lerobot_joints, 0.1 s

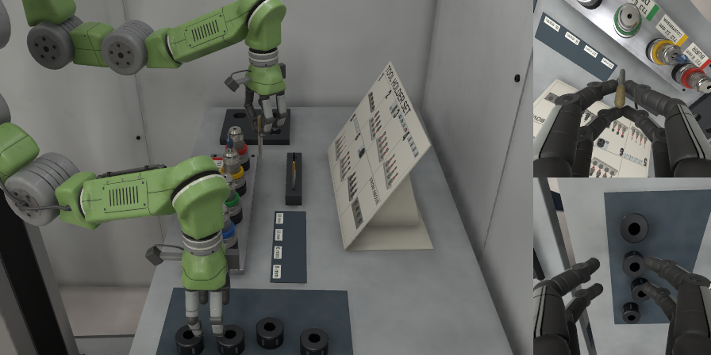R joints 25 -17 56 72 58 -145 -53, 430 -357 116, 0 0 -100, 6 100 0, 52, tips 18 -34 147, 18 34 147, -18 34 147, -18 -34 147. L joints -15 -1 78 37 118 150 74, 529 76 227, 1 0 -100, -52 86 0, 5, tips 18 9 146, 18 -12 146, -18 -4 146, -18 7 146. Torso joints 824. Base. Camera 532 -1003 812, 0 83 -55, 100 -1 -3
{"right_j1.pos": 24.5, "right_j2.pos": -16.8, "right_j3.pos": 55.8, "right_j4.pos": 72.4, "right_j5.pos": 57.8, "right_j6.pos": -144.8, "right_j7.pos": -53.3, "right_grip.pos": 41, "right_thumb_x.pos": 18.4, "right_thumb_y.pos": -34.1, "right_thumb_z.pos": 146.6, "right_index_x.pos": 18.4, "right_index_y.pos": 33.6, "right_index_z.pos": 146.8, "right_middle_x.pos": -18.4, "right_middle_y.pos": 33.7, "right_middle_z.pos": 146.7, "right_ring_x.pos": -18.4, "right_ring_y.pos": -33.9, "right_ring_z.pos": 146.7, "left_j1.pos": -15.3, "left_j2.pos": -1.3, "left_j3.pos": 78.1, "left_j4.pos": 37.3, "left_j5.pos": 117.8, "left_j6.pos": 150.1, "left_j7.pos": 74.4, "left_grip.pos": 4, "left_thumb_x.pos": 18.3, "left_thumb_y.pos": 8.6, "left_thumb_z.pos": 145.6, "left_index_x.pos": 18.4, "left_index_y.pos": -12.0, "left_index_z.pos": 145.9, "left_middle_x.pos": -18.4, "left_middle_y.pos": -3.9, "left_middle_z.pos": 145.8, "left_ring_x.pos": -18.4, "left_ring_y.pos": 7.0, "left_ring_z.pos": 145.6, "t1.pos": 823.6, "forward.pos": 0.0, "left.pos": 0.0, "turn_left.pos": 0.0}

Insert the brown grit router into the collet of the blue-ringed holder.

{"right_j1.pos": 24.5, "right_j2.pos": -16.4, "right_j3.pos": 55.0, "right_j4.pos": 73.0, "right_j5.pos": 58.1, "right_j6.pos": -145.2, "right_j7.pos": -53.0, "right_grip.pos": 41, "right_thumb_x.pos": 18.4, "right_thumb_y.pos": -34.1, "right_thumb_z.pos": 146.6, "right_index_x.pos": 18.4, "right_index_y.pos": 33.9, "right_index_z.pos": 146.8, "right_middle_x.pos": -18.4, "right_middle_y.pos": 33.9, "right_middle_z.pos": 146.7, "right_ring_x.pos": -18.4, "right_ring_y.pos": -34.9, "right_ring_z.pos": 146.7, "left_j1.pos": -22.7, "left_j2.pos": -4.8, "left_j3.pos": 80.9, "left_j4.pos": 37.5, "left_j5.pos": 118.2, "left_j6.pos": 150.0, "left_j7.pos": 81.9, "left_grip.pos": 0, "left_thumb_x.pos": 18.3, "left_thumb_y.pos": -1.4, "left_thumb_z.pos": 141.0, "left_index_x.pos": 18.4, "left_index_y.pos": 3.5, "left_index_z.pos": 139.1, "left_middle_x.pos": -18.4, "left_middle_y.pos": 11.6, "left_middle_z.pos": 137.7, "left_ring_x.pos": -18.4, "left_ring_y.pos": -8.0, "left_ring_z.pos": 138.4, "t1.pos": 824.2, "forward.pos": 0.1, "left.pos": -0.1, "turn_left.pos": 0.0}
